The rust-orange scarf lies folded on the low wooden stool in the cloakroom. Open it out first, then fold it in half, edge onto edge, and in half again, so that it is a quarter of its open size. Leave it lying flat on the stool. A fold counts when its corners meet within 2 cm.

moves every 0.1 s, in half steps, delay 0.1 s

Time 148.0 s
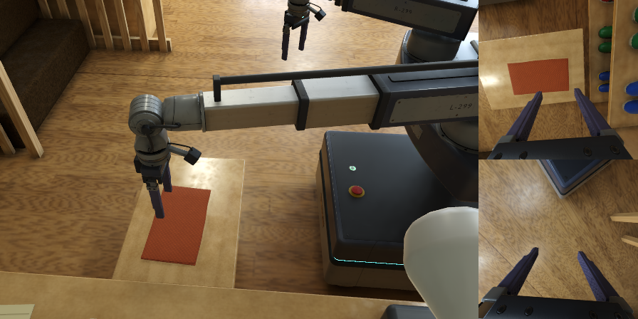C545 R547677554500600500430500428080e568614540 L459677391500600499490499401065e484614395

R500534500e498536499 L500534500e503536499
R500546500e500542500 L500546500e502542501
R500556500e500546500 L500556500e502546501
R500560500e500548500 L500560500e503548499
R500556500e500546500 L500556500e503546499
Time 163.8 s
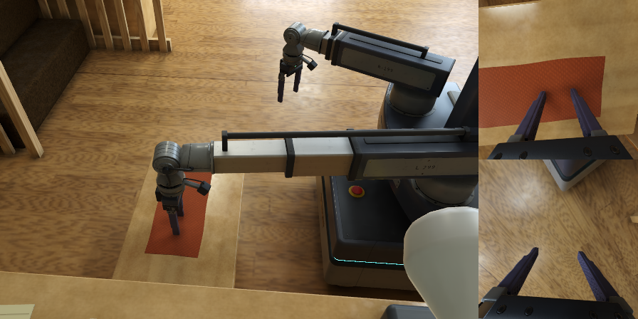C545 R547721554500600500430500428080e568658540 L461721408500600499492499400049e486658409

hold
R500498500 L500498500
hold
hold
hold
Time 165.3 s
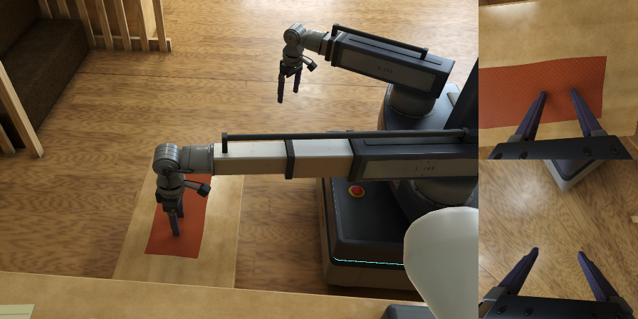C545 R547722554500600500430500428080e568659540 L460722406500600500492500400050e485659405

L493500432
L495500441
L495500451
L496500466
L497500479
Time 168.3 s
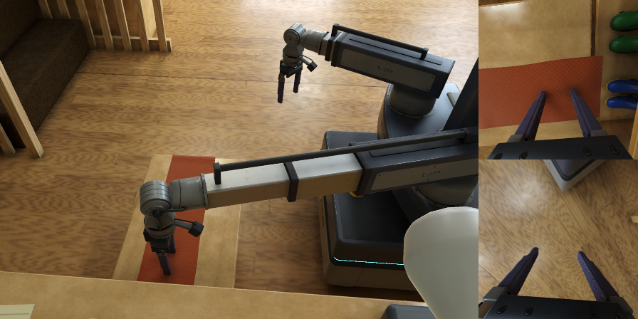C545 R547722554500600500430500428080e568659540 L458722379500600500492500400049e482659383

L499498494500500514500
L499496497500500529500
L501492503494500534500
L502486511486502531500
L501484530477502523500
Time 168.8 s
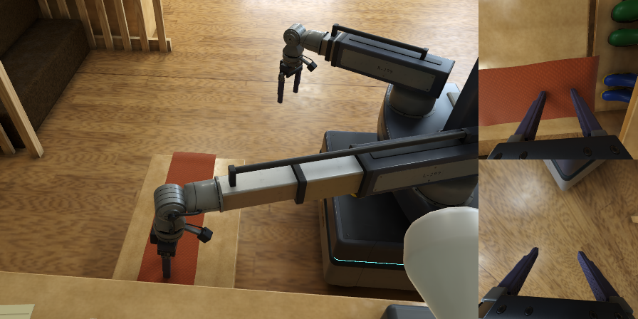C545 R546722554500600500430500428080e568659540 L458721378482598498492496400049e495659386

L503484548471500514500
L505486574472500505500
L509490593478500500500
L509492603483500496500
L511492604486498495500
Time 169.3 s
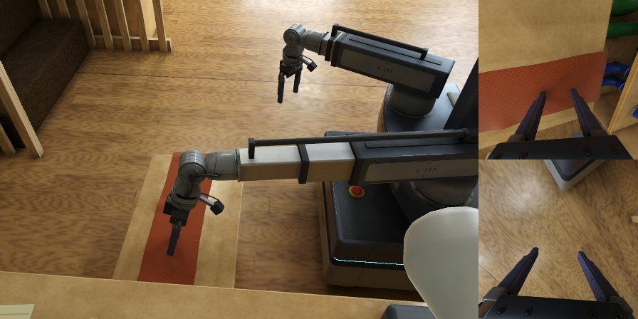C545 R546722554500600500430500428080e568659540 L459718396475594477492474404049e500659413

L509492603486498495500
L509492603487498494500
L508492605487498494500
L508492605489498495500
L508492605489498495500
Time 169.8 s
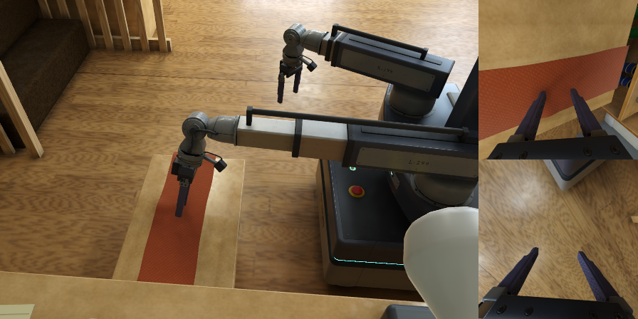C545 R547722554500600500430500428080e568659540 L462716423479591465492463408049e499659443

L509490603489496495500
L508490605487496494500
L508490605490496493500
L509490603490498493500
L511490604490498493500
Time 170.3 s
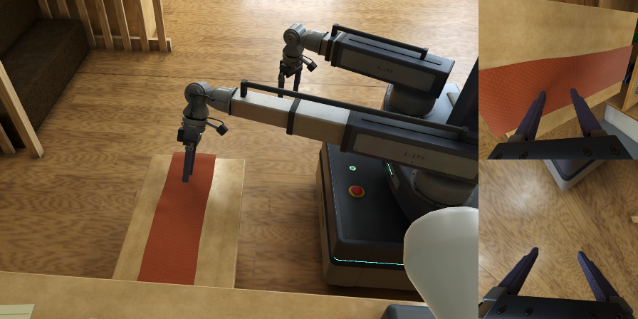C545 R546722554500600500430500428080e568659540 L464714450485588455493454412049e496659471

L510490606492498494500
L508490602492496497500
L508492588494498498500
L508494571
L504496547
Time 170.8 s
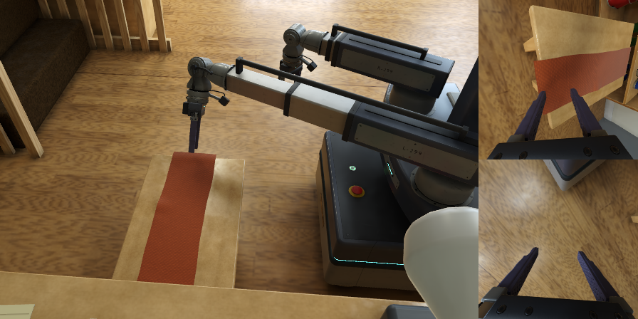C545 R546722554500600500430500428080e568659540 L466712475489585448493447415049e495659496

L504498527500500500500
L501498513
hold
hold
hold
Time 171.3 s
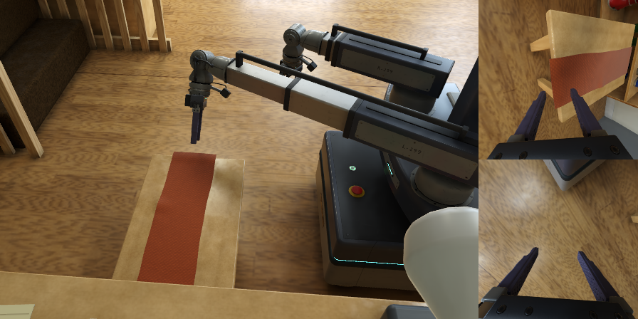C545 R547722554500600500430500428080e568659540 L466712481489585448493447416049e495659500

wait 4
R500502500 L498502499
R500516500e500518500 L498516499e498518499
R500532500e500534500 L500534500e500534500
R501544498e500544500 L501544498e500544500
R501542498e500544500 L501542498e500544500
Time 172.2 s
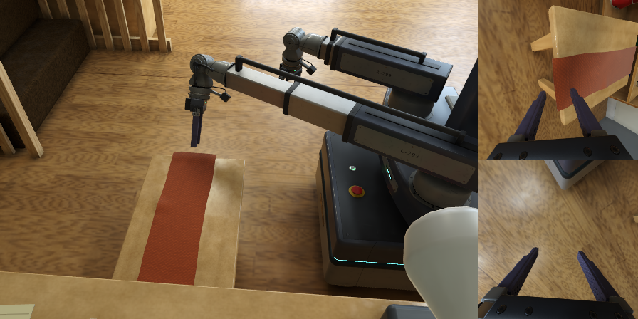C545 R547728554500600500430500428080e568665540 L466718481489585448493447415049e494665499

R500530500e500532500 L500528500e500532500
L500512500
hold
hold
hold
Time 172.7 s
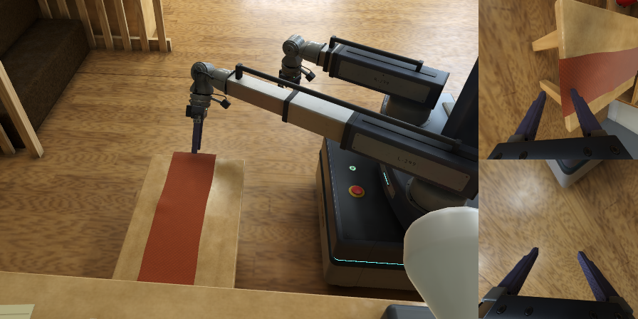C545 R547732554500600500430500428080e568669540 L466722481489585448493447415049e494669499

L500498483
L502498465
L503498453
L502496458497500501489
L501492477496500499500
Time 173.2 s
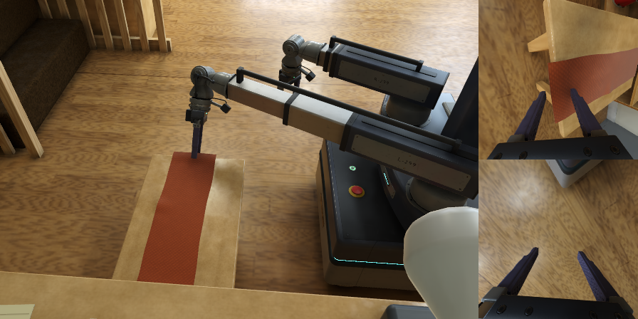C545 R547732554500600500430500428080e568669540 L467722474489585448493447416049e495669494

L500490500493500500476
L500490510493500500500
L502490511494500501463
L500490510494500501500
L500490510494500501467
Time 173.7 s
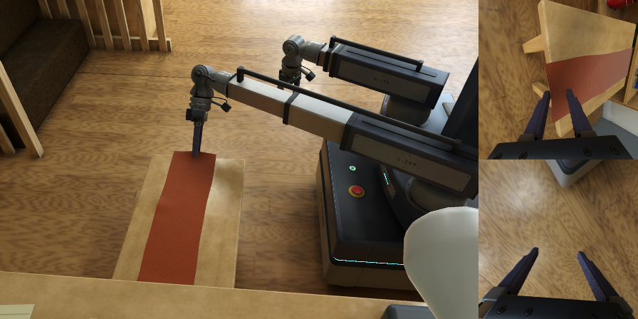C545 R547732554500600500430500428080e568669540 L467720474488582443493442419028e495669495

L500492510494500501500
L502492508
L501494506497500501500
hold
hold
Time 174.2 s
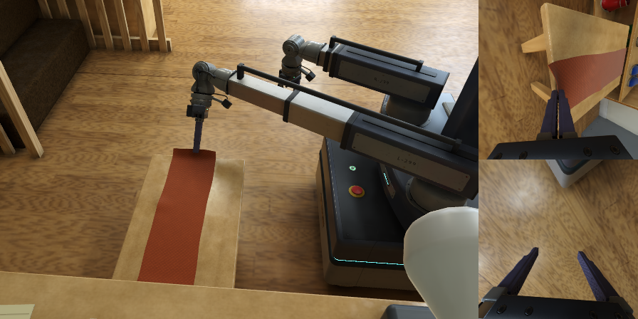C545 R547732554500600500430500428080e568669540 L467719476488579440493439421002e496669499

hold
R500494500 L500494500
R500482500e500484500 L500484500e498484499
R501466498e500468500 L500466500e498468499
R501450498e500458500 L500450500e499458502
R500440500e500452500 L501440498e500452507
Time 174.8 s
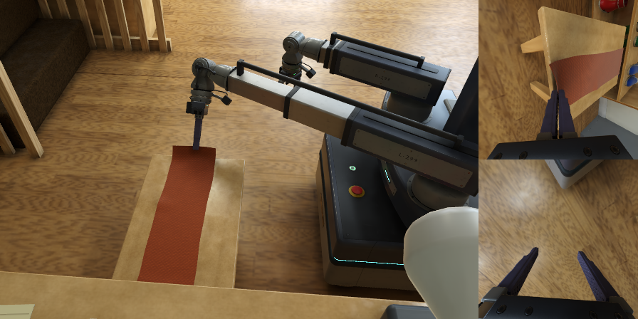C545 R547726554500600500430500428080e568663540 L467713476488579440493439421002e495663500

R500438500e500454500 L501438498e500454507
R500440500e500454500 L500442500e499454504
R500438500e500454500 L500442500e498454503
R498438499e500454500 L500444500e499454502
R500444500e500454500 L499450497e499454497
